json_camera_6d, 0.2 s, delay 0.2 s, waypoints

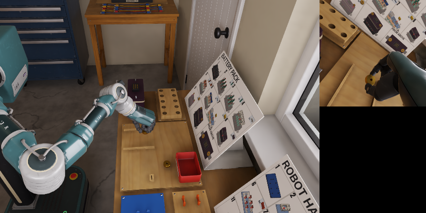R -59 94 969, -3 75 66, 100 -4 9, 10, tips 15 30 124, 15 65 125, 7 45 63, -10 43 56, -22 42 51. Camera 758, 2 -76 -65
{"arm": {"position": [-0.059, 0.094, 0.969], "rotation": [-0.094, -0.660, 0.745, 0.995, -0.041, 0.089], "gripper": 0.010, "thumb": [0.015, 0.030, 0.124], "index": [0.015, 0.065, 0.125], "middle": [0.007, 0.045, 0.063], "ring": [-0.010, 0.043, 0.056], "little": [-0.022, 0.042, 0.051]}}

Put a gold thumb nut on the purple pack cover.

{"arm": {"position": [-0.061, 0.051, 0.955], "rotation": [-0.096, -0.657, 0.748, 0.995, -0.043, 0.091], "gripper": 0.000, "thumb": [0.015, 0.037, 0.122], "index": [0.016, 0.058, 0.123], "middle": [0.007, 0.045, 0.063], "ring": [-0.011, 0.043, 0.055], "little": [-0.021, 0.041, 0.052]}}
